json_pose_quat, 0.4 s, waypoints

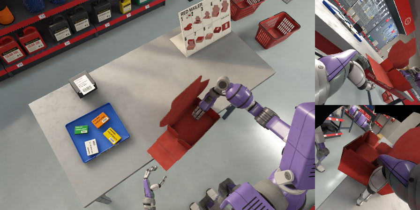R 516 -113 14, 0 4 -100, -15 99 4, 96, tips 15 -12 123, 21 104 125, 4 106 125, -12 107 122. L 377 304 -7, 17 -98 -10, -99 -17 0, 52, tips 15 -13 125, 21 -81 126, 4 -81 125, -12 -81 122. Base. Camera 266 486 1235, 32 -29 -90, -58 -81 6
{"right": {"position": [0.516, -0.113, 0.014], "rotation": [0.003, -0.076, 0.997, 0.019], "gripper": 0.096, "thumb": [0.015, -0.012, 0.123], "index": [0.021, 0.104, 0.125], "middle": [0.004, 0.106, 0.125], "ring": [-0.012, 0.107, 0.122]}, "left": {"position": [0.377, 0.304, -0.007], "rotation": [0.433, 0.567, -0.476, 0.514], "gripper": 0.052, "thumb": [0.015, -0.013, 0.125], "index": [0.021, -0.081, 0.126], "middle": [0.004, -0.081, 0.125], "ring": [-0.012, -0.081, 0.122]}, "base": [0.000, 0.000, 0.000]}

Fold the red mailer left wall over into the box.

{"right": {"position": [0.515, -0.113, 0.005], "rotation": [-0.002, -0.075, 0.997, 0.000], "thumb": [0.015, -0.013, 0.123], "index": [0.021, 0.106, 0.125], "middle": [0.002, 0.108, 0.127], "ring": [-0.012, 0.106, 0.122]}, "left": {"position": [0.386, 0.269, -0.022], "rotation": [0.436, 0.565, -0.474, 0.516], "thumb": [0.015, -0.013, 0.124], "middle": [0.004, -0.080, 0.125]}}
